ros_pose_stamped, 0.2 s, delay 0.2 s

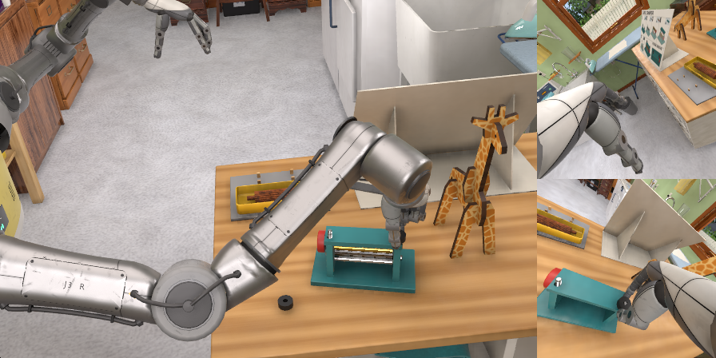R 816 -169 109, -1 0 -100, 57 82 0, 11, tips 16 33 134, 17 71 135, 7 48 68, -11 46 61. L 490 464 266, 0 0 -100, -100 0 0, 104, tips 9 10 133, 25 -112 135, 6 -113 135, -11 -113 131. Camera 510 -903 758, 10 83 -55, 98 -17 -8
right_pose: {position: {x: 0.8155, y: -0.1692, z: 0.1092}, orientation: {x: -0.297, y: -0.955, z: 0.001, w: 0.004}}
right_gripper: {position: 0.0106}
right_thumb: {thumb_x: 0.0157, thumb_y: 0.0326, thumb_z: 0.1336}
right_index: {index_x: 0.0168, index_y: 0.0709, index_z: 0.1351}
right_middle: {middle_x: 0.0074, middle_y: 0.0480, middle_z: 0.0683}
right_ring: {ring_x: -0.0108, ring_y: 0.0457, ring_z: 0.0607}
left_pose: {position: {x: 0.4904, y: 0.4640, z: 0.2658}, orientation: {x: 0.707, y: -0.707, z: 0.000, w: 0.002}}
left_gripper: {position: 0.1037}
left_thumb: {thumb_x: 0.0088, thumb_y: 0.0099, thumb_z: 0.1331}
left_index: {index_x: 0.0249, index_y: -0.1125, index_z: 0.1348}
left_middle: {middle_x: 0.0065, middle_y: -0.1126, middle_z: 0.1353}
left_ring: {ring_x: -0.0114, ring_y: -0.1133, ring_z: 0.1313}

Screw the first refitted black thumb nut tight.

right_pose: {position: {x: 0.8148, y: -0.1678, z: 0.1093}, orientation: {x: -0.564, y: -0.826, z: 0.001, w: 0.005}}
right_gripper: {position: 0.0000}
right_thumb: {thumb_x: 0.0166, thumb_y: 0.0453, thumb_z: 0.1298}
right_index: {index_x: 0.0188, index_y: 0.0571, index_z: 0.1312}
right_middle: {middle_x: 0.0074, middle_y: 0.0481, middle_z: 0.0682}
right_ring: {ring_x: -0.0108, ring_y: 0.0468, ring_z: 0.0605}
left_pose: {position: {x: 0.4900, y: 0.4640, z: 0.2659}, orientation: {x: 0.707, y: -0.707, z: 0.000, w: 0.002}}
